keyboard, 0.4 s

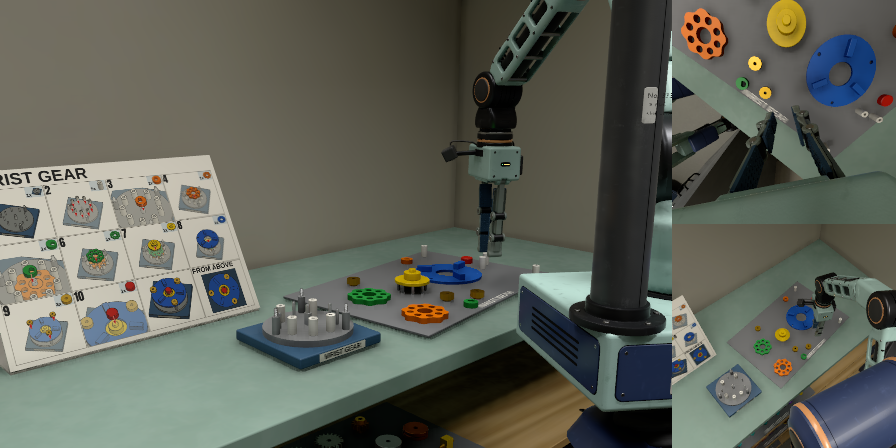R 287 283 1248, 0 100 -1, -22 0 98, 30. Base. Camera 386, 0 19 98, 100 0 0

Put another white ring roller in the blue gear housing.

> d51 f11 w43 e4
